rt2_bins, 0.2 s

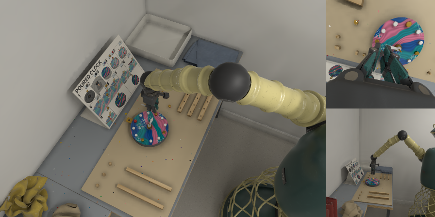R 764 -342 136, -1 -1 -100, 31 95 -1, 11. Base. Camera 616 369 1336, 7 -51 -86, -99 -11 -1

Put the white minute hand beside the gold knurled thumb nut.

0 133 157 123 128 128 128 255 128 128 128
